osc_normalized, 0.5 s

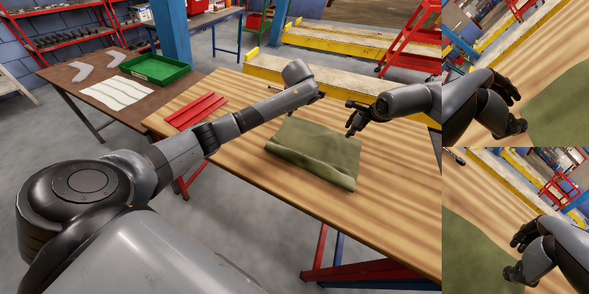R 750 -144 48, 3 0 -100, 100 -4 3, 36, tips 17 21 123, 26 73 124, 6 73 125, -15 73 121. L 759 76 49, 3 0 -100, -100 4 -3, 34, tips 17 -22 123, 26 -72 125, 6 -72 125, -13 -40 67. Base. Camera 116 40 470, 55 34 -76, 52 -85 0

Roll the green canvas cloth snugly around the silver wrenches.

[-0.021, -0.172, 0.001, 0.002, -0.001, -0.052, 0.25, 0.000, 0.000, 0.000, 0.000, 0.000, 0.000, 0.000, 0.000, 0.000, 0.000, 0.000, 0.000, 0.024, -0.173, 0.000, -0.002, 0.003, -0.068, 0.30, 0.000, 0.000, 0.000, 0.000, 0.000, 0.000, 0.000, 0.000, 0.000, 0.000, 0.000, 0.000, -0.014, 0.000, 0.028]
